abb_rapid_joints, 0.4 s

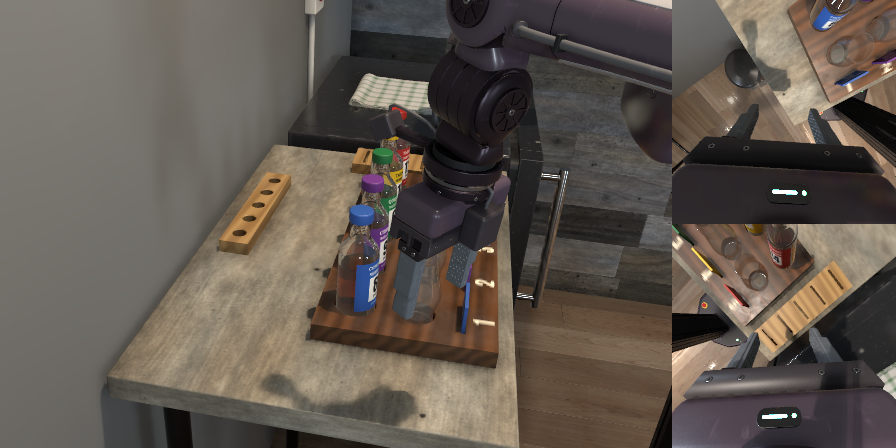R joints 114 103 -108 133 -81 7 67, 341 -333 1022, 18 25 -95, 81 -59 0, 72. L joints 140 84 -135 132 -84 5 102, 353 315 1028, 8 -7 -99, -58 -81 1, 72. Torso joints 781. Base. Camera 351 894 1414, 15 -86 -49, -98 -19 4
T_ROB_R: MoveAbsJ [113.8,103.2,-107.8,132.5,-80.7,6.8,67.4], vmax, fine, tool0;
T_ROB_R: g_MoveTo 72.1;
T_ROB_L: MoveAbsJ [139.8,84.1,-135.3,132.4,-84.0,5.3,101.5], vmax, fine, tool0;
T_ROB_L: g_MoveTo 71.6;
Set_torso [781.1];
Set_base [0.0,0.0,0.0];

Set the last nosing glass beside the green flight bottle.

T_ROB_R: MoveAbsJ [113.9,103.2,-107.7,132.6,-80.9,6.9,67.5], vmax, fine, tool0;
T_ROB_L: MoveAbsJ [146.8,84.3,-142.4,131.9,-83.9,5.4,100.4], vmax, fine, tool0;
